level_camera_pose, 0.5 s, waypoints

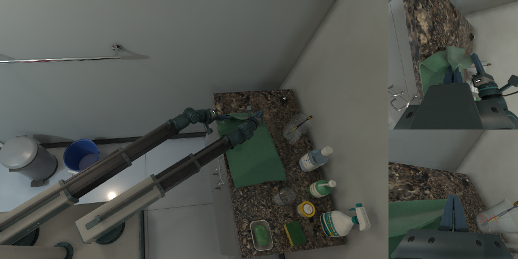R 443 1123 667, 54 46 71, 83 -44 -34, 3. L 260 1132 631, 83 50 25, 48 -86 15, 3. Camera 2075, 7 90 44, 100 -7 0
R611781417554546571583456466003 L565783408583550525548414515003

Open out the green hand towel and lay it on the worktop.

R604777442548539579587494450000 L558776430574537555540409508000
